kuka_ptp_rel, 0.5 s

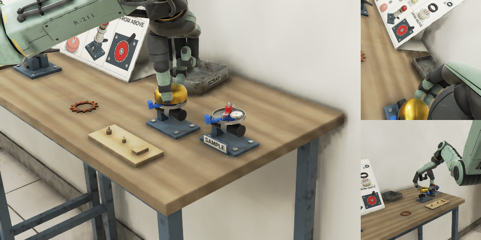R joints 47 27 82 36 -96 -66, 557 -337 84, 0 0 -100, 90 44 0, 50, tips 19 21 148, 31 90 149, 8 90 149, -13 50 72. Torso joints 668. Camera -194 -957 484, 70 56 -43, 61 -79 -5

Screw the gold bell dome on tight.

PTP_REL {A1 -5.37, A2 -10.04, A3 15.81, A4 -20.23, A5 13.57, A6 41.15}
GRIP(34.6)
SET_thumb({thumb_x 0.9, thumb_y 1.2, thumb_z 0.0})
